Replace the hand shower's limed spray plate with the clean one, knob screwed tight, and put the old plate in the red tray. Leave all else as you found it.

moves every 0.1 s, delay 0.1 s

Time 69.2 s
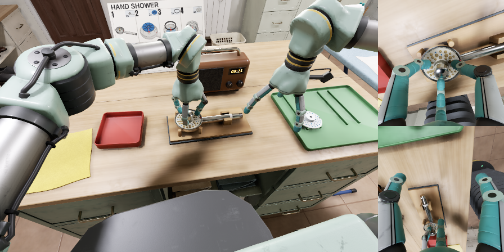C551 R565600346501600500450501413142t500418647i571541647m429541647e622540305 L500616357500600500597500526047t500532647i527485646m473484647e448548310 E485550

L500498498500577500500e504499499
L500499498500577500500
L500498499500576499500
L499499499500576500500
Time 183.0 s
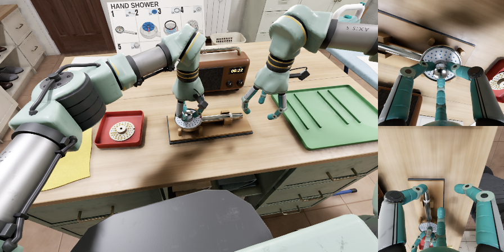C551 R557604352500600500465500406063t500461646i534520646m466520647e615540312 L500615357500600500446500416027t500521647i519489647m482489647e447559310 E485550

Lt500489495i489506494m512507494
Lt500490496
Lm510507495
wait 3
L499498498501503500500
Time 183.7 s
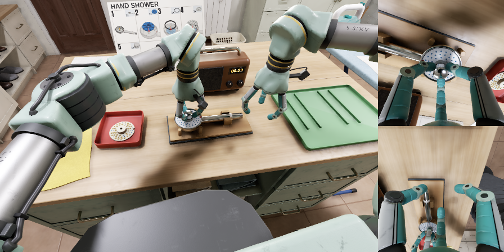C551 R557604352500600500465500406063t500461646i534520646m466520647e615540312 L500615357500600499446500416025t500520646i518490646m483490646e447559310 E485550

L499499498501521500500
L499499498500542500500
L499499499500559500500
L499499499500568500500e502493499
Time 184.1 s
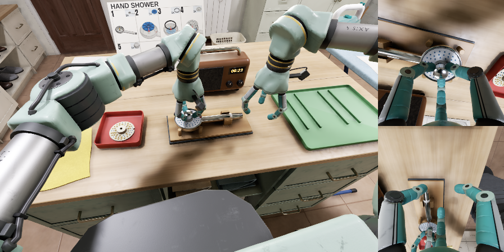C551 R557604352500600500465500406063t500461646i534520646m466520647e615540312 L500616357500600500434500425024t500520646i517489646m482491646e447558310 E485550

L499499498500571500500i490508495m512506494
L498499498500573500500
L498499498500573500500t500489495i489509494m514507493
L498499498500574500500i489510494m515507493
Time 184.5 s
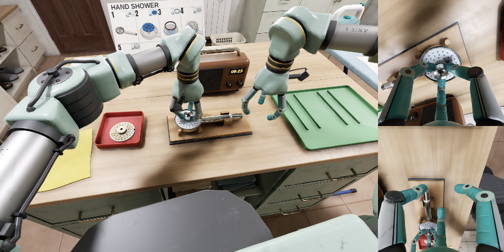C551 R557605353500600500465500406063t500461646i534520646m466520647e615540312 L500616357500600500401500487024t500520646i517489646m482491646e447556310 E485550

L499499498500574500500t500488495i488510493m516507492
L499499498500574500500t500487495i487511493m516508492
L499499499500573500500
L499499499500573500500
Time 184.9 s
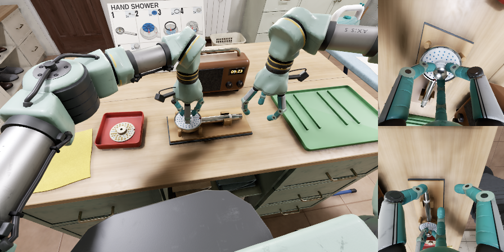C551 R557606352500600500465500406063t500461646i534520646m466520647e615540312 L500617357500600500419500559024t500519646i517489646m483490646e447553310 E485550

L499499499500573500500
L499499498500574500500
L499499498500574500500e504498500
L499499498500574500500
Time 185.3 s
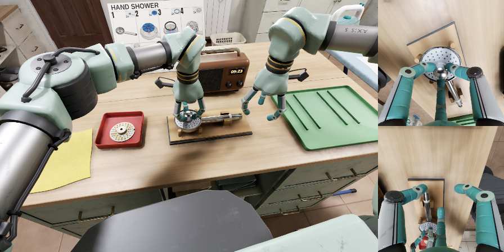C551 R557606352500600500465500406063t500461646i534520646m466520647e615540312 L500617357500600500482500598024t500519646i517489646m483490646e447550310 E485550

L499499499500574500500
L499499499500574500500
L499499499500574500500
L499499499500573500500
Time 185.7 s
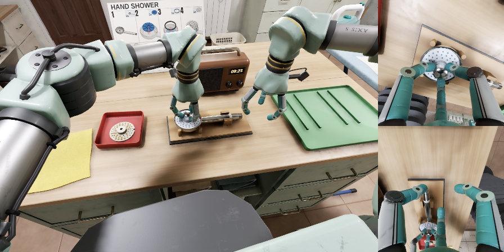C551 R557605352500600500465500406063t500461646i534520646m466520647e615540312 L500616357500600500555500583024t500519646i517489646m482490646e448548310 E485550

L499499499500573500500
L499499499500570500500
L498499499500553500500
hold
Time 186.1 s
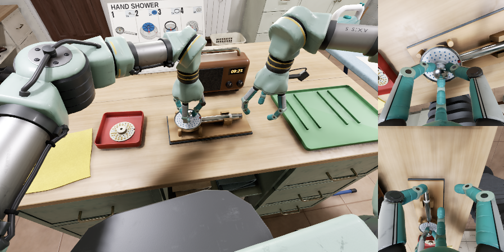C551 R557605353500600500465500406063t500461646i534520646m466520647e615540312 L500616357500600500597500523024t500519646i517489646m482490646e448546310 E485550

hold
hold
Lm517507492
hold
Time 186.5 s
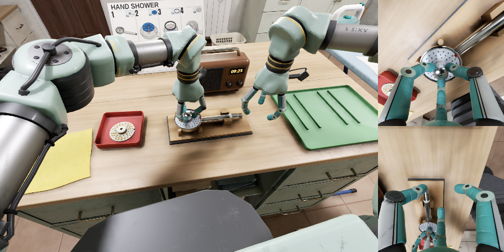C551 R557605353500600500465500406063t500461646i534520646m466520647e615540312 L500616357500600500600500496024t500519647i517489646m482491646e449546310 E485550

L499499499500502500500
L499499499500515500500
L499499499500530500500
L498499499500542500500
